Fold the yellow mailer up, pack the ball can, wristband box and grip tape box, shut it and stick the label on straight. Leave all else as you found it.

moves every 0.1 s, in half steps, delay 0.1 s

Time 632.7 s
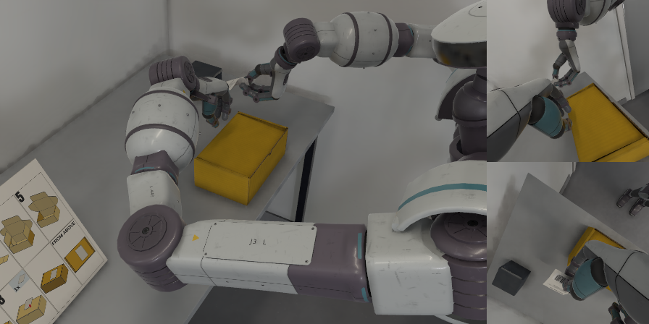C541 R510702571420539546535592482000t523554651i529570655m506560651e650663566 L489706529511599510455514412015t520446650i530411655m506410655e471672391

R510502442497500497500
R510502444498500495500
R507502445
R506504447497500497500
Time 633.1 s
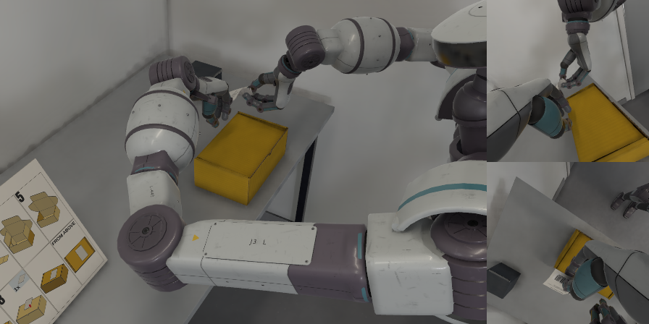C541 R513703558421541545537591481000t523554651i529570655m506560651e648665566 L489706529511599510455514412015t520446650i530411655m506410655e471672391

R508506450498500495500
R506506453
R507506458497500497500
R507504464497500497500
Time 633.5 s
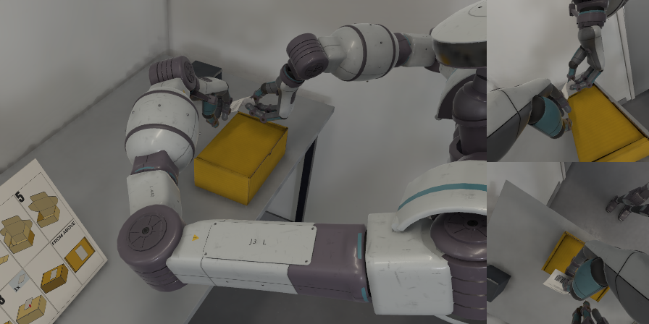C541 R514704548422544545539590480000t523554651i529570655m506560651e645668566 L489706529511599510455514412015t520446650i530411655m506410655e471672391

R505504468497500497500
R504508472
R503510475499500497500
R504512478499500496500
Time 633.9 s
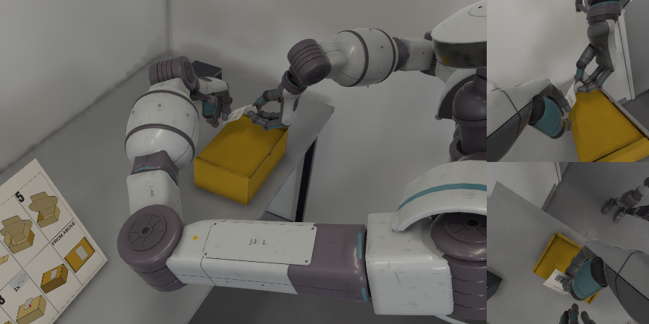C541 R515705540423546544541589478000t523554651i529570655m506560651e642671566 L489706529511599510455514412015t520446650i530411655m506410655e471672391

R505512481
R504514484499500497500
R501510492
hold
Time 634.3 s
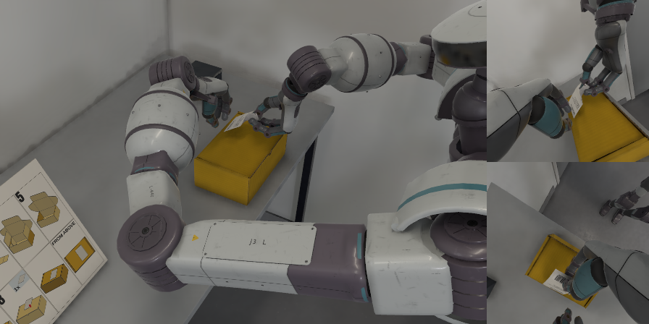C541 R516708536424548544543588478000t523554651i529570655m506560651e640673565 L489706529511599510455514412015t520446650i530411655m506410655e470672391

hold
hold
R497506501497500501500
R497514503496500501500
